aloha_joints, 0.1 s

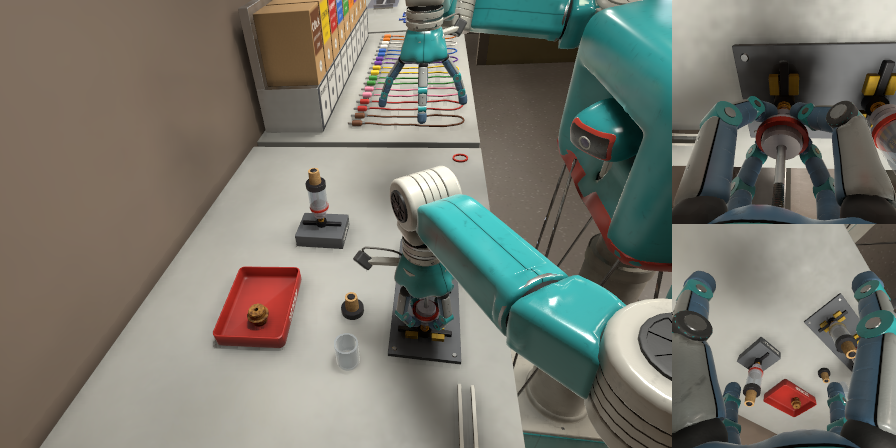R joints 93 29 -49 91 96 -114 -7, 416 -49 256, 0 0 -100, 0 100 0, 126, tips 0 -73 123, 72 0 123, 0 72 123, -72 0 123. L joints 64 67 -63 115 -94 91 13, 405 285 53, -4 4 -100, 67 -74 -5, 21, tips 0 16 122, 17 0 121, 0 -18 123, -16 0 121. Torso joints 454. Base. Camera 425 689 564, 19 -76 -63, -98 -16 -10
[1.119, 1.163, -1.094, 2.012, -1.644, 1.581, 0.229, 0.17, 0.000, 0.016, 0.122, 0.017, 0.000, 0.121, 0.000, -0.018, 0.123, -0.016, 0.000, 0.121, 1.624, 0.503, -0.864, 1.585, 1.676, -1.987, -0.123, 1.00, 0.000, -0.073, 0.123, 0.072, 0.000, 0.123, 0.000, 0.072, 0.123, -0.072, 0.000, 0.123, 0.454, 0.000, 0.000, 0.000]

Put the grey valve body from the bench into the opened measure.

[1.115, 1.163, -1.096, 2.011, -1.650, 1.577, 0.228, 0.05, 0.000, 0.012, 0.121, 0.009, 0.003, 0.118, 0.000, -0.013, 0.121, -0.009, 0.003, 0.118, 1.624, 0.503, -0.864, 1.585, 1.676, -1.987, -0.123, 1.00, 0.000, -0.073, 0.123, 0.072, 0.000, 0.123, 0.000, 0.072, 0.123, -0.072, 0.000, 0.123, 0.454, 0.000, 0.000, 0.000]
